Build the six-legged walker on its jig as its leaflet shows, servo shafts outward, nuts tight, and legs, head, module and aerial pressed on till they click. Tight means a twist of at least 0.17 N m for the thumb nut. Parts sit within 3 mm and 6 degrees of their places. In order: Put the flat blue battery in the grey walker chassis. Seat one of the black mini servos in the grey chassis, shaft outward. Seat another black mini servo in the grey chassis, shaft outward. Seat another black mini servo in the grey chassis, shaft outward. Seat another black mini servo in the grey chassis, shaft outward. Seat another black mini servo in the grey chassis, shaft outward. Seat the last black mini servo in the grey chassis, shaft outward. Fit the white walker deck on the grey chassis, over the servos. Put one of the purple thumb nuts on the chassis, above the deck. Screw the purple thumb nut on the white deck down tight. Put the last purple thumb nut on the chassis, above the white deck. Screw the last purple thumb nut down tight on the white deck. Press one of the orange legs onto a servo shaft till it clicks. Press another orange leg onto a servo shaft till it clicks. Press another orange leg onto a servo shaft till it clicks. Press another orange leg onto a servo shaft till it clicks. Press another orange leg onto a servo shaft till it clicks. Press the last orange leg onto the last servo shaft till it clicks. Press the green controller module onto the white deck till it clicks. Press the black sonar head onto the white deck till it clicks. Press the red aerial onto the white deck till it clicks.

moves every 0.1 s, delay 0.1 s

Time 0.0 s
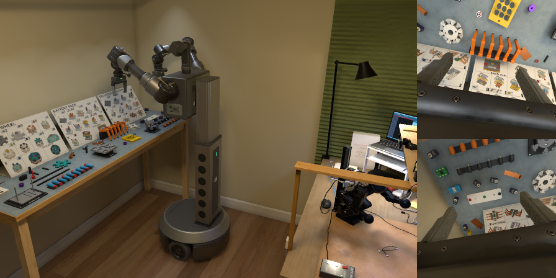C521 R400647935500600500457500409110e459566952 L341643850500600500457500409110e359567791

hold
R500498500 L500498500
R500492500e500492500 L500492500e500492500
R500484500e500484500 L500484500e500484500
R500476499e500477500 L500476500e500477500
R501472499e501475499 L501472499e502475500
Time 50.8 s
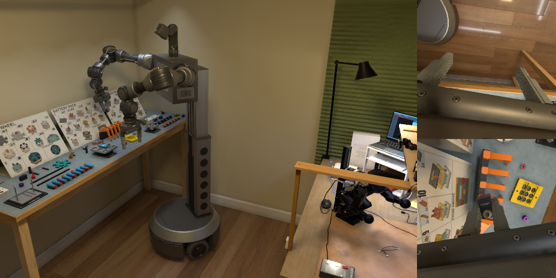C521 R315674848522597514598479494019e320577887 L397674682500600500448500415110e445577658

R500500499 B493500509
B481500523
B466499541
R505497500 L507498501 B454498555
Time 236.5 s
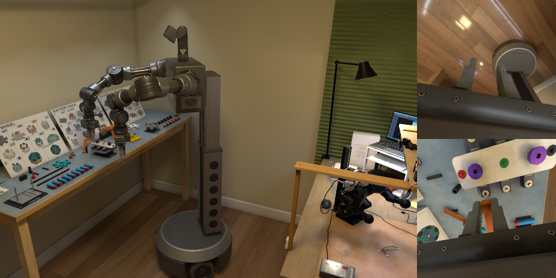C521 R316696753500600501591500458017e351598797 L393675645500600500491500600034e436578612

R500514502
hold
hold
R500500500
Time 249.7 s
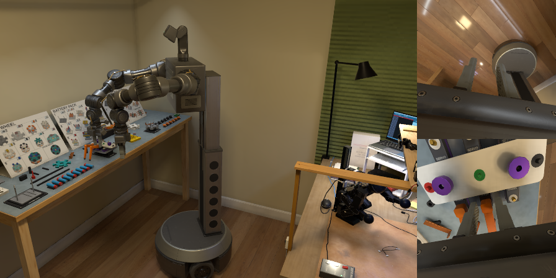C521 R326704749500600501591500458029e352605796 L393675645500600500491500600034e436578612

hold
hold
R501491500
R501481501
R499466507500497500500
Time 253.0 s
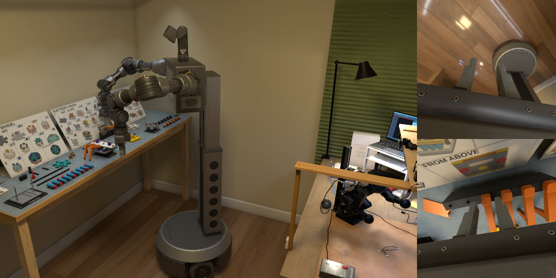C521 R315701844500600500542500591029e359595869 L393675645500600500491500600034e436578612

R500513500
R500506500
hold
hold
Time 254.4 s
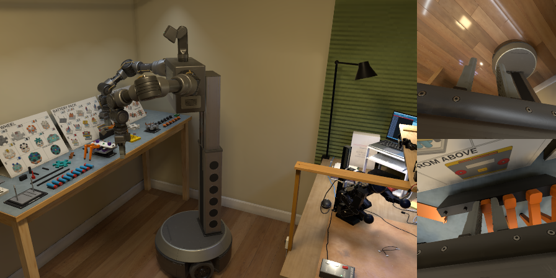C521 R315705844500600500542500591017e358598868 L393675645500600500491500600034e436578612

R501449498500501500500
R503443487500503500500
R506447472500507500500e500469497
R510464454500514499500
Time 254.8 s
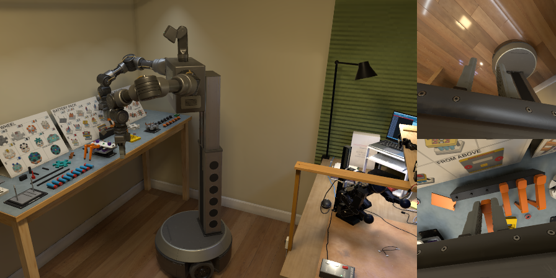C521 R316687842499600500544500590017e361588872 L393675645500600500491500600034e436578612

R512482440500522499500
R513495433500528499500
R513498432500532500500
R514500434500535500500e482503456
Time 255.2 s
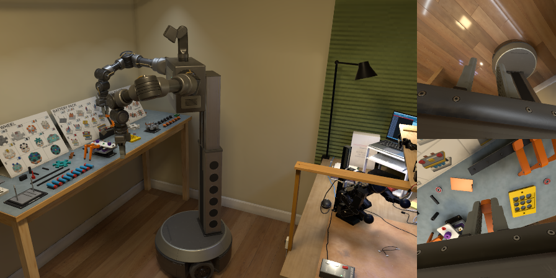C521 R320677820499600500567500574017e356583863 L393675645500600500491500600034e436578612

R515500434499537500500e484497452
R515500432499539500500e485499448
R514500433499539500500e488499446
R513499432499538500500e491498442
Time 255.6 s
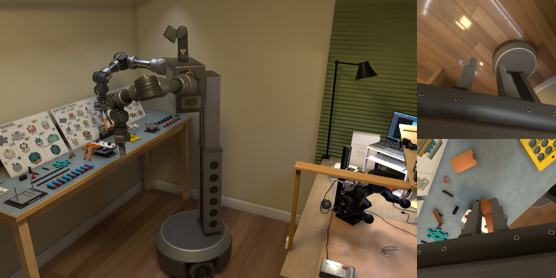C521 R326677794499600500595500532017e349584844 L393675645500600500491500600034e436578612

R514501434500536499500e495501440
R514500433500533499500e499500437
R514503435500529500500e503501437
R512514440499523501500
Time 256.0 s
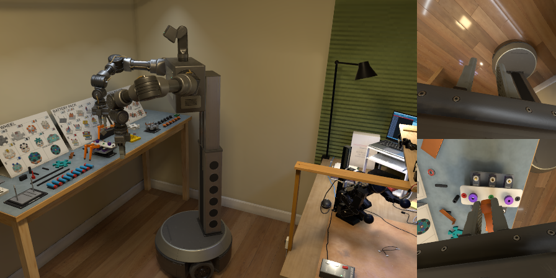C521 R332677763501600501597500477017e348583813 L393675645500600500491500600034e436578612

R511530448499517501500
R507545468499509500500
R502552487
R500545499
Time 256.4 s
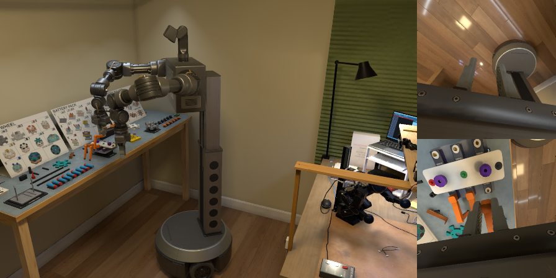C521 R336690745501600501591500458017e350597797 L393675645500600500491500600034e436578612

R499530503
R500514502
R500505501
hold
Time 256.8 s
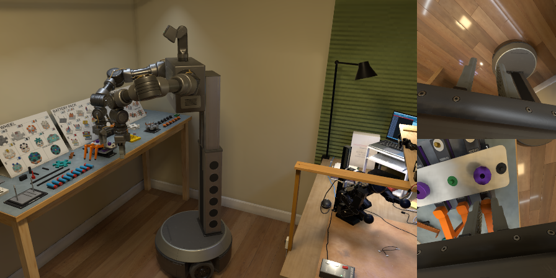C521 R336701745500600500591500458017e351602796 L393675645500600500491500600034e436578612

hold
hold
R500501501
R501503501501500500500
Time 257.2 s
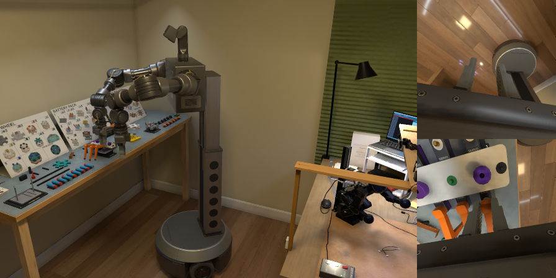C521 R336701745500600500591500458017e351603796 L393675645500600500491500600034e436578612

R501505500
R501506500
R500506500
R499506501
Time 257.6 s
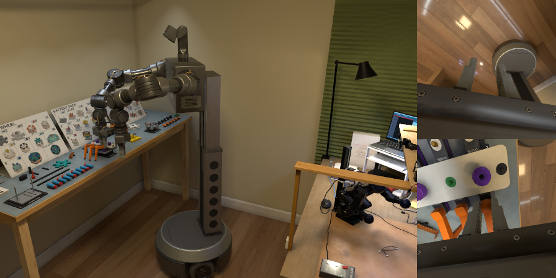C521 R336703745500600501591500458017e352604795 L393675645500600500491500600034e436578612

R500506501
R500507501
R500509502
R501510502
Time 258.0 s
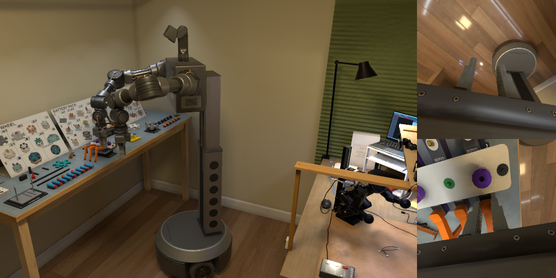C521 R336704744500600500591500458017e352605795 L393675645500600500491500600034e436578612

R501508502
R501507503
R501505503
R501502502
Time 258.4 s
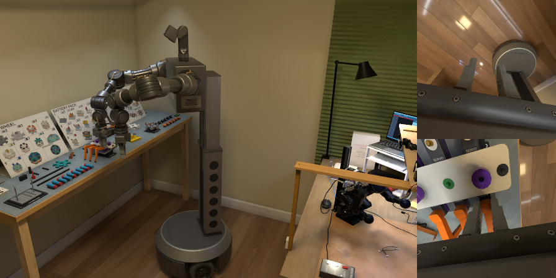C521 R336705744500600501591501458017e352605794 L393675645500600500490500600034e436578612

R501500502
R500499502
R500499501
hold
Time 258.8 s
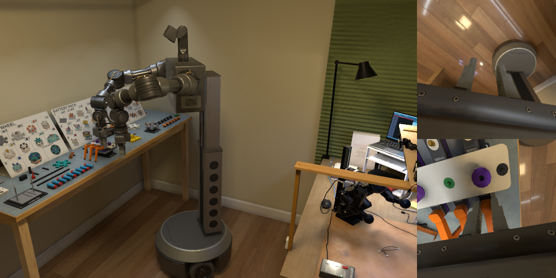C521 R336704745500600500591500458017e352605795 L393675645500600500491500600034e436578612

hold
R500499501500500500512
hold
hold
R500499500501500500500
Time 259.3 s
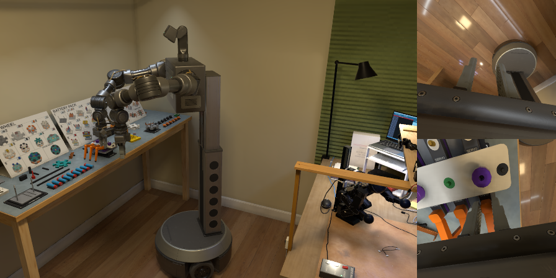C521 R336704745500600500591500458027e351605796 L393675645500600500491500600034e436578612

hold
hold
hold
hold
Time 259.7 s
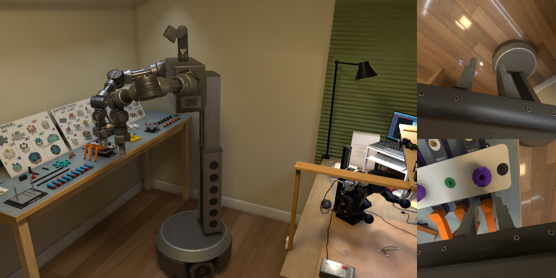C521 R336704745500600501591500458029e352605795 L393675645500600500491500600034e436578612

R500492501
R500482502
R499466506500497500500
R499458515500493500500
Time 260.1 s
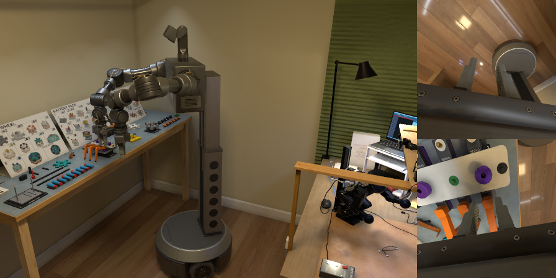C521 R336699745500600501591500458029e351602796 L393675645500600500491500600034e436578612

R495462534500487500500
R493477552500482500500e490474551
R491492563500477499500e493482557
R490500566500474499500e497487557
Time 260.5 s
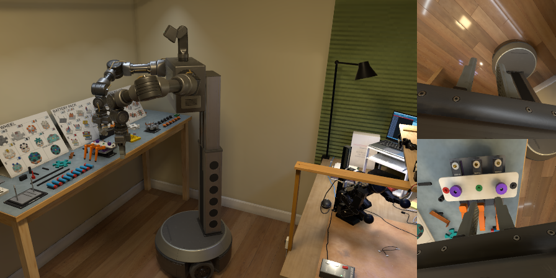C521 R333686764499600501598501482029e347589816 L393675645500600500491500600034e436578612

R490504565500471499500
R490504565500469500500
R491503564500468500500
R491503564500467500500
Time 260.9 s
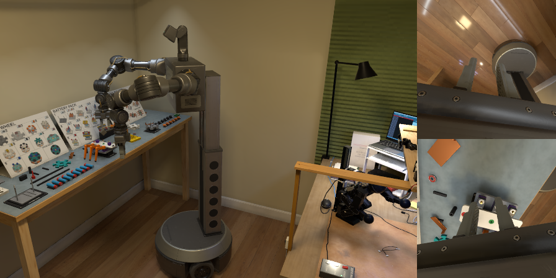C521 R329688790500600500597500524029e348586839 L393675645500600500491500600034e436578612

R491503564500467500500
R490503564500468500500
R490503564500469500500e517504546
R490504564500470500500e519509545
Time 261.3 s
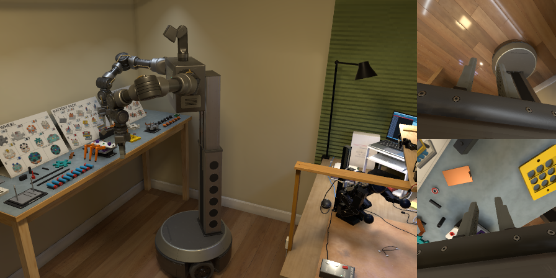C521 R325689813500600500580500560029e352585854 L393675645500600500491500600034e436578612

R491504565501472500500e520510542
R491504565501475500500e520508538
R491507561500480500500
R491510555500484501500
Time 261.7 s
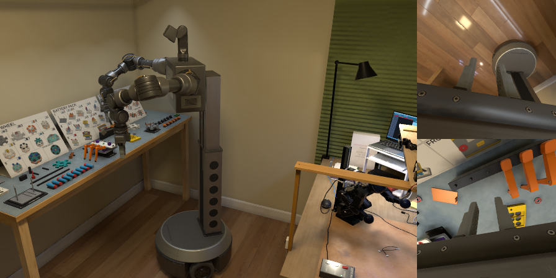C521 R321691842500600500550500587029e362589874 L393675645500600500491500600034e436578612

R494513536500490501500e509512515
R497514519e505513507
R499510506e500509502
hold
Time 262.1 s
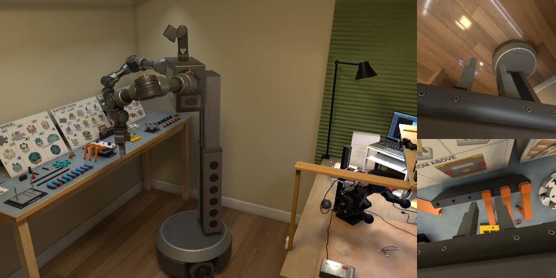C521 R319696853500600500542501591029e365593878 L393675645500600500491500600034e436578612

hold
hold
hold
hold
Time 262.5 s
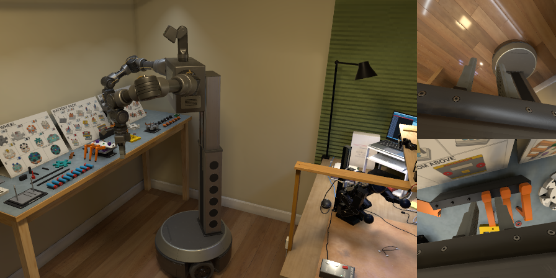C521 R319696852500600500542500591029e365593878 L393675645500600500491500600034e436578612

R500504500
R500509500
R500516500
R500521500
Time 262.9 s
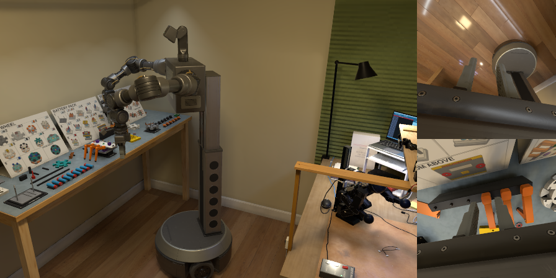C521 R319700852500600500542500591029e364595877 L393675645500600500491500600034e436578612

R500519500
R501514500
hold
R500502500
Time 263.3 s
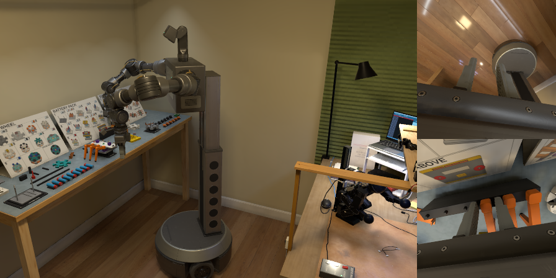C521 R319706852500600500542500591029e363599876 L393675645500600500491500600034e436578612

hold
hold
R500500500500500500471
hold
hold
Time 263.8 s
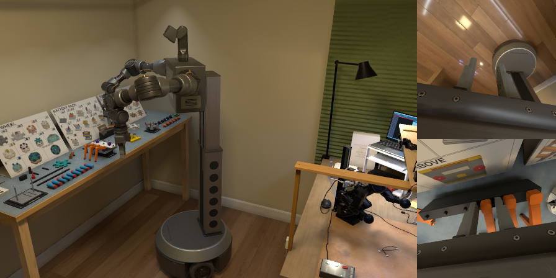C521 R319706852500600500542500591029e363599875 L393675645500600500491500600034e436578612

hold
hold
hold
R501491500
R501480500
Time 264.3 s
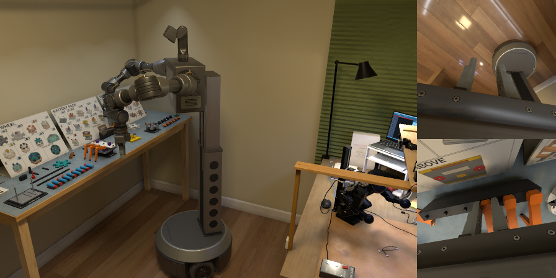C521 R319705852499600500542500591017e363598876 L393675645500600500491500600034e436578612

R500461500
R501448497
R502441485500496499500
R503448469500489499500e495470491
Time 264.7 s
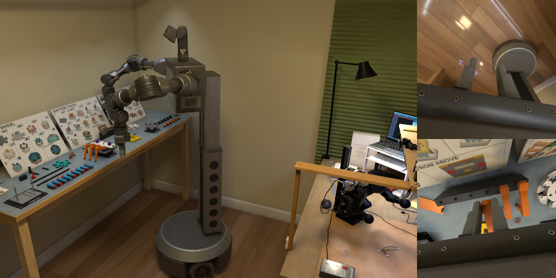C521 R319689852499600500542501591017e366591879 L393675645500600500491500600034e436578612

R504466450501477499500
R504483437501466500500
R505496430501456500500
R505498429500450500500
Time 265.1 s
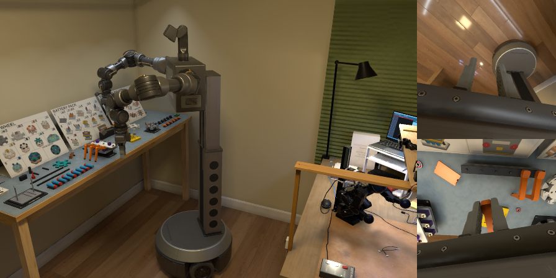C521 R321677831499600501506500600017e361582872 L393675645500600500490500600034e435578612

R506500430499449499500e478491449
R507500430499448499500
R506500430500451500500
R506502430500455500500
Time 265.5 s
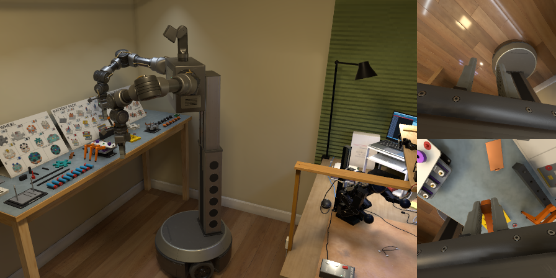C521 R324677803500600500439500579017e352579852 L393675645500600500491500600034e436578612

R505514435499464500500
R504529445499475500500
R503546465499486500500
R501553486
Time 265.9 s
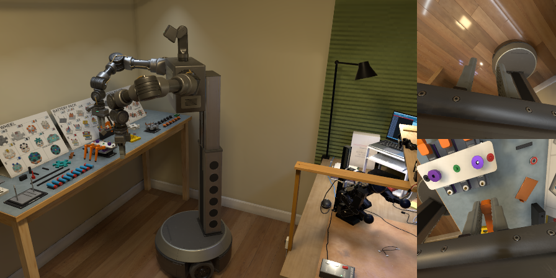C521 R326685777500600500410500543017e347582828 L393675645500600500491500600034e436578612

R500546499
R500531502
R499514502
hold
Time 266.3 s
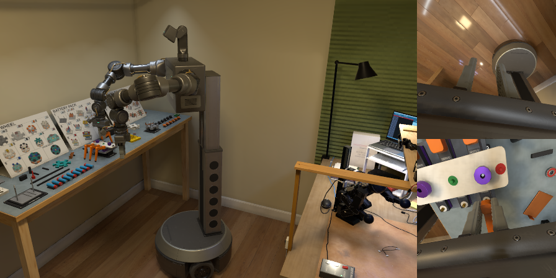C521 R326701776500600499409501542017e347596822 L393675646500600500491500600034e436578612

hold
hold
R500500501
R500502501
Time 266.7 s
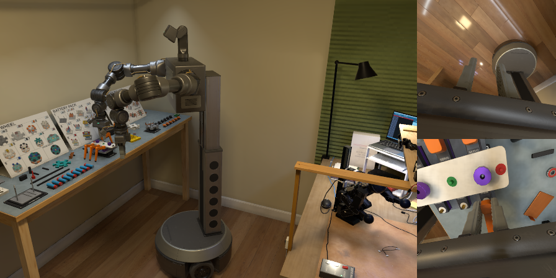C521 R326701776500600499409500542017e347596822 L393675645500600500491500600034e436578612

R501504500499500501500
R501505499
R500505500e500501499
R500506500
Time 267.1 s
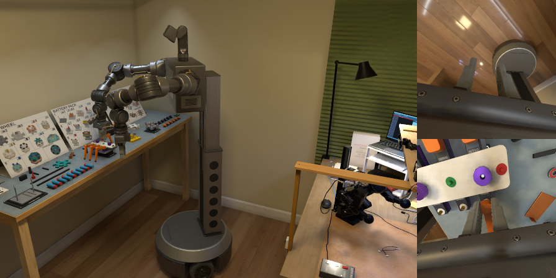C521 R326703776499600499409500542017e347597822 L393675645500600500491500600034e436578612

R500506500
R500506500
R500507500
R500510500
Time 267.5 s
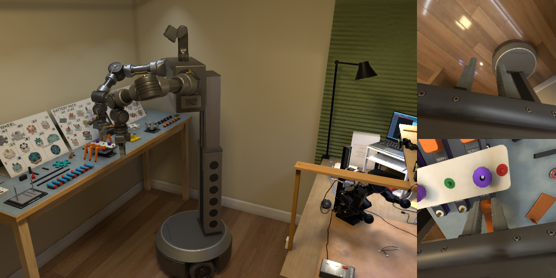C521 R326704776499600499409500542017e347597821 L393675645500600500491500600034e436578612

R500511500
hold
R500508500
R500506500
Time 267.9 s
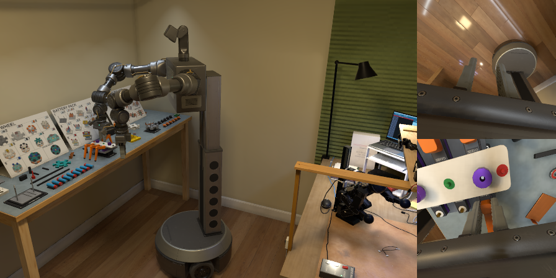C521 R326704776499600498409500542017e347598821 L393674645500600500491500600034e436578612

R500503500
R500501500
R500500500
R500499500
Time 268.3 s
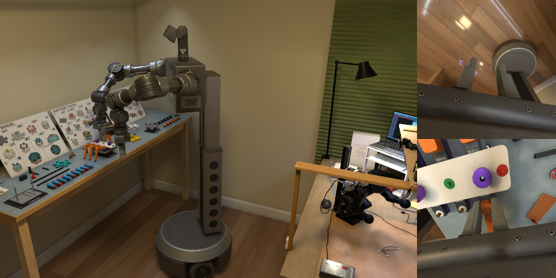C521 R326704776500600499409500542017e347597821 L393675645500600500491500600034e436578612

hold
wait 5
R500499501499500500512
hold
hold
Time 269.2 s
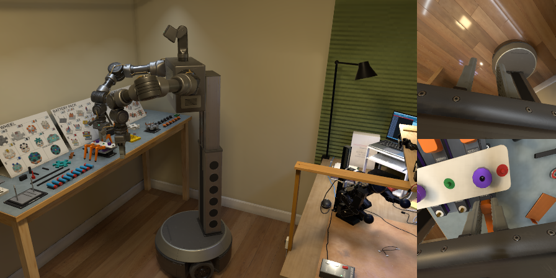C521 R326704776500600499409500542017e347597821 L393675645500600500491500600034e436578612

hold
hold
hold
hold
hold
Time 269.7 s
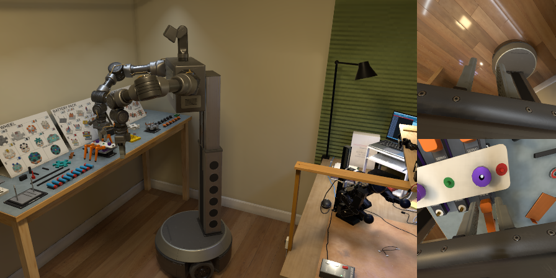C521 R326704776500600498409500542029e347597822 L393675645500600500491500600034e436578612

R501499500
hold
hold
hold
R500492500
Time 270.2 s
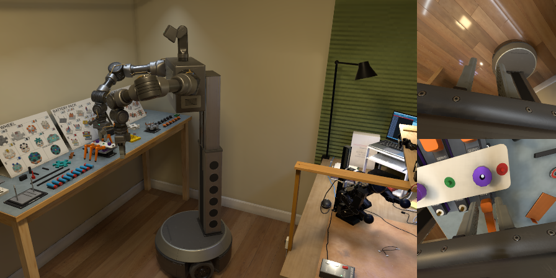C521 R326704776500600498409500542029e347597822 L393675645500600500491500600034e436578612

R500481501500501500500
R499465507500504500500
R500457517501509500500
R499464536500518500500
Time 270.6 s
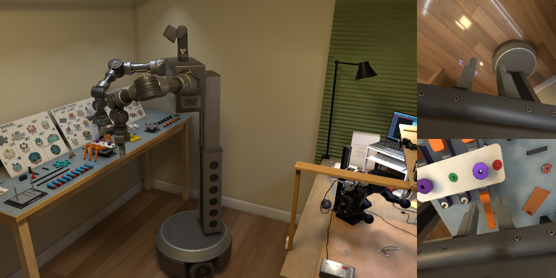C521 R326694778499600498411500545029e347592824 L393675645500600500491500600034e436578612

R500480555500527500500
R499494567500534499500e511497559
R498501569500538499500e514500555
R498505567500541499500
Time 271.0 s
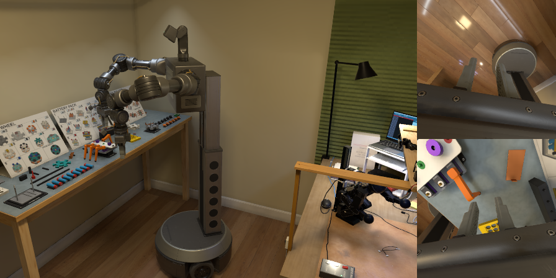C521 R325687800499600499435500576029e349586844 L393675645500600500491500600034e436578612

R499505567501543499500
R499504566501543499500
R499504567501542500500
R499505568500539500500
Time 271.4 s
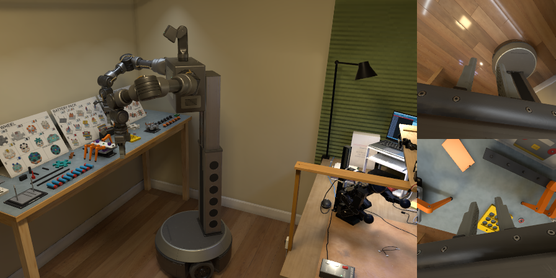C521 R324688827500600500490500599029e357588865 L393675645500600500491500600034e436578612

R499506567500536500500e525504537
R498508564500530500500
R498510556500522500500
R500514538500512500500
